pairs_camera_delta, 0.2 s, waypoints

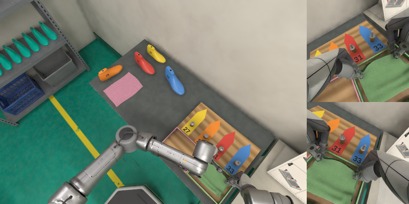R 372 396 813, -32 49 81, 71 -44 55, 0, tips 18 45 135, 17 58 136, 7 49 68, -11 46 60. L 279 306 860, -8 72 69, -71 45 -55, 0, tips 17 -42 137, 18 -55 135, 7 -48 67, -11 -47 60. Base. Camera 978, -7 -40 -91

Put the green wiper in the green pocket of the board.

R: position x=+0 y=+0 z=+0 thumb thumb_x=+3 thumb_y=+24 thumb_z=-10 index index_x=+4 index_y=-24 index_z=-10 middle middle_x=+0 middle_y=+0 middle_z=+0 ring ring_x=+0 ring_y=-1 ring_z=+1 | L: position x=+0 y=+0 z=+1 thumb thumb_x=+4 thumb_y=-30 thumb_z=-11 index index_x=+4 index_y=+22 index_z=-9 middle middle_x=+0 middle_y=+0 middle_z=+0 ring ring_x=+0 ring_y=+0 ring_z=+0 | base forward=+0 left=+0 turn_left=+0.0
